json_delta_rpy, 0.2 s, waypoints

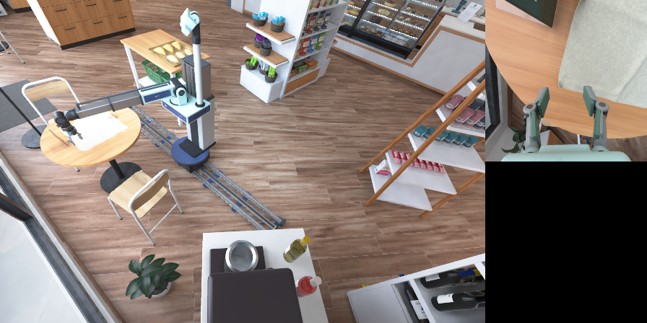R 862 -232 91, 0 0 -100, -94 -33 0, 60. Base. Camera 1005 1376 1411, -53 -33 -78, -64 76 11

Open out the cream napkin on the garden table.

{"arm": {"position": {"x": -21.3, "y": -41.2, "z": 6.9}, "rotation": {"roll": 0.0, "pitch": 0.0, "yaw": -11.8}}}
